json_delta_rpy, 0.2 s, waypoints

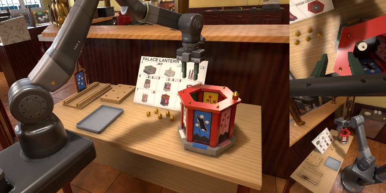R 604 -317 275, 1 0 -100, -12 -99 0, 44. Base. Camera -222 -630 610, 74 51 -44, 54 -84 -7

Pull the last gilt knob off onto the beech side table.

{"arm": {"position": {"x": -8.7, "y": -49.1, "z": 17.0}, "rotation": {"roll": 0.0, "pitch": 0.6, "yaw": -3.0}}, "base": {"forward": 0.0, "left": 0.1, "turn_left": 0.0}}
